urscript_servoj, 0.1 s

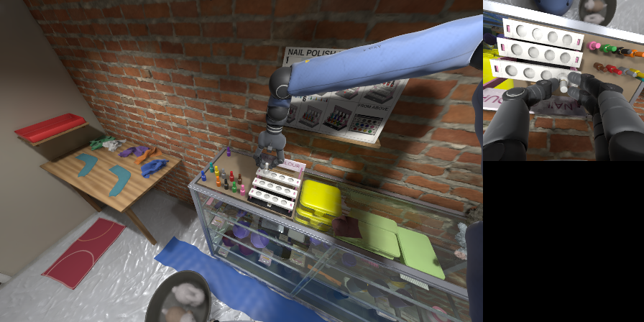R joints 117 33 -116 115 -68 15 100, 695 -122 1277, 2 4 -100, 32 95 5, 15, tips 0 -19 177, 15 17 177, -15 19 179. Torso joints 944. Base. Head 0 40. Camera 143 -6 1769, 76 0 -65, 0 -100 0
servoj([2.0451, 0.5734, -2.0245, 2.0149, -1.1911, 0.2574, 1.7386])
rq_move(231)
set_thumb([0.000, -0.019, 0.177])
set_index([0.015, 0.017, 0.177])
set_middle([-0.015, 0.019, 0.179])
set_torso([0.944])
set_base([0.000, 0.000, 0.0000])
set_head([-0.0005, 0.7013])

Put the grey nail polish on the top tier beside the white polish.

servoj([2.0680, 0.5738, -2.0067, 2.0124, -1.2108, 0.2873, 1.7384])
rq_move(228)
set_thumb([0.000, -0.020, 0.177])
set_index([0.015, 0.017, 0.178])
set_middle([-0.015, 0.018, 0.179])
set_head([0.0016, 0.7007])
